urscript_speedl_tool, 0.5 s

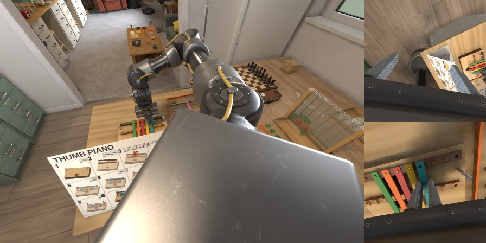R -180 615 482, 0 100 0, 97 0 25, 13. L -568 220 59, 0 100 0, 41 0 91, 110. Head -66 52. Camera 1470, 0 79 62, 100 0 0

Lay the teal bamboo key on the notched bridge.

speedl(in_tool([0.000, 0.000, 0.006, 0.00, 0.00, 0.00]), a=5) # right
rq_move(255) # right
speedl(in_tool([0.000, 0.000, 0.000, 0.00, 0.00, 0.00]), a=5) # left
rq_move(0) # left
set_head([0.00, 0.00])
